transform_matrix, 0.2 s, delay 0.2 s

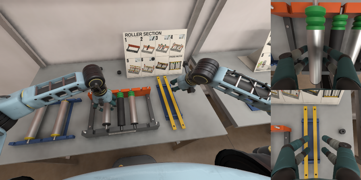R 453 -280 146, 40 -5 -91, 0 -100 5, 30, tips 19 -23 131, 19 23 131, -19 23 131, -19 -23 131. L 401 108 105, 0 0 -100, 0 -100 0, 33, tips 19 23 130, 19 -26 131, -19 -25 131, -19 24 131. Base. Camera 126 -9 611, 58 -6 -81, -11 -99 0
right matrix: 0.915 -0.005 0.404 0.453 0.015 -0.999 -0.045 -0.280 0.404 0.047 -0.914 0.146; gripper: 0.030; thumb: 0.019 -0.023 0.131; index: 0.019 0.023 0.131; middle: -0.019 0.023 0.131; ring: -0.019 -0.023 0.131
left matrix: 1.000 0.005 -0.002 0.401 0.005 -1.000 0.000 0.108 -0.002 0.000 -1.000 0.105; gripper: 0.033; thumb: 0.019 0.023 0.130; index: 0.019 -0.026 0.131; middle: -0.019 -0.025 0.131; ring: -0.019 0.024 0.131
base: 0.000 0.000 0.000

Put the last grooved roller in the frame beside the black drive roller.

right matrix: 0.915 -0.005 0.404 0.453 0.015 -0.999 -0.046 -0.280 0.404 0.048 -0.914 0.146; thumb: 0.019 -0.024 0.130
left matrix: 1.000 -0.004 -0.020 0.400 -0.004 -1.000 0.002 0.107 -0.020 -0.002 -1.000 0.083; gripper: 0.018; thumb: 0.019 0.000 0.121; index: 0.019 0.011 0.113; middle: -0.019 0.011 0.113; ring: -0.019 -0.011 0.113
